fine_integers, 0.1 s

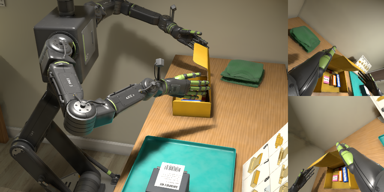R 493 -62 1062, 9 99 -13, 97 -12 -21, 30, tips 55 104 74, 27 143 97, 4 153 102, -18 145 97, -40 123 85. L 495 280 1063, 9 -99 -14, -97 -12 22, 28, tips 56 -104 75, 26 -140 101, 4 -153 102, -17 -141 102, -40 -123 85. Base. Camera 529 -1366 1732, -13 85 -50, 99 14 -2
49322,-6175,106226,-14754,-10764,-10589,2968,5528,10362,7446,2688,14316,9697,444,15344,10189,-1753,14487,9723,-4031,12279,8511,49464,27993,106256,14790,-10716,10432,2809,5555,-10377,7478,2615,-14047,10077,421,-15325,10209,-1701,-14149,10184,-3980,-12283,8510,0,0,0

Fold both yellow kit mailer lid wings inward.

49552,-6257,106246,-14724,-10554,-10567,2942,5553,10376,7479,2682,14328,9682,386,15308,10185,-1728,14494,9650,-4022,12216,8539,49619,27944,106371,14741,-10592,10508,2806,5562,-10372,7466,2645,-14331,9711,412,-15335,10187,-1728,-14460,9772,-3981,-12259,8516,-10,6,-5
